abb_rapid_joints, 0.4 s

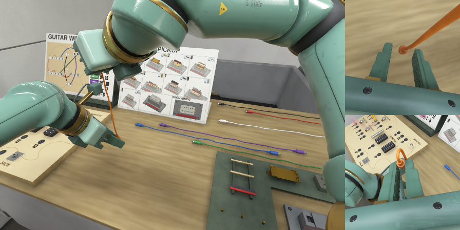R joints 136 44 -91 126 -142 92 -129, 533 -125 312, 85 15 -50, 17 -98 0, 10. L joints 97 7 -79 78 110 -76 13, 558 -122 98, 12 -56 -82, -98 -21 0, 31. Torso joints 249. Base. Head -35 34. Camera 177 -51 422, 68 -47 -56, -57 -82 0
T_ROB_R: MoveAbsJ [135.7,44.1,-91.3,126.2,-142.2,91.9,-129.1], vmax, fine, tool0;
T_ROB_R: g_MoveTo 10.1;
T_ROB_L: MoveAbsJ [97.1,7.1,-79.2,77.7,109.7,-75.9,12.6], vmax, fine, tool0;
T_ROB_L: g_MoveTo 31.2;
Set_torso [249.0];
Set_base [0.0,0.0,0.0];
Set_head [-35.0,34.0];

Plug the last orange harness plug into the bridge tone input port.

T_ROB_R: MoveAbsJ [135.6,44.1,-91.3,126.2,-142.2,91.9,-129.1], vmax, fine, tool0;
T_ROB_R: g_MoveTo 0.3;
T_ROB_L: MoveAbsJ [97.1,6.8,-79.1,77.5,109.1,-75.5,12.5], vmax, fine, tool0;
T_ROB_L: g_MoveTo 34.2;
Set_base [-0.2,-0.2,0.0];
